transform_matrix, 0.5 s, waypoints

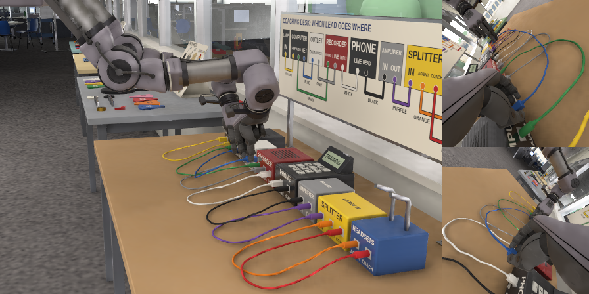R 547 -146 912, 14 3 -99, -20 98 0, 10, tips 15 34 124, 22 59 125, 5 59 125, -12 43 55, -28 40 51. L 564 177 846, 15 1 -99, -8 100 0, 26, tips 15 -27 124, 22 -67 125, 5 -67 125, -11 -41 63, -27 -38 59. Base. Camera 303 -1464 1291, 13 96 -26, 99 -13 0
right matrix: -0.970 -0.199 0.143 0.547 -0.196 0.980 0.031 -0.146 -0.146 0.002 -0.989 0.912; gripper: 0.010; thumb: 0.015 0.034 0.124; index: 0.022 0.059 0.125; middle: 0.005 0.059 0.125; ring: -0.012 0.043 0.055; little: -0.028 0.040 0.051
left matrix: -0.986 -0.080 0.149 0.564 -0.080 0.997 0.008 0.177 -0.149 -0.004 -0.989 0.846; gripper: 0.026; thumb: 0.015 -0.027 0.124; index: 0.022 -0.067 0.125; middle: 0.005 -0.067 0.125; ring: -0.011 -0.041 0.063; little: -0.027 -0.038 0.059
base: 0.000 0.000 0.000

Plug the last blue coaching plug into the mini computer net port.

right matrix: -0.975 -0.169 0.144 0.543 -0.167 0.986 0.026 -0.148 -0.146 0.002 -0.989 0.912; gripper: 0.000; thumb: 0.018 0.057 0.116; index: 0.021 0.046 0.120; middle: 0.005 0.049 0.121; ring: -0.012 0.044 0.055; little: -0.027 0.039 0.051
left matrix: -0.986 -0.074 0.149 0.554 -0.073 0.997 0.011 0.176 -0.149 0.000 -0.989 0.860; gripper: 0.029; thumb: 0.015 -0.025 0.124; index: 0.022 -0.069 0.126; middle: 0.005 -0.069 0.125; ring: -0.011 -0.040 0.066
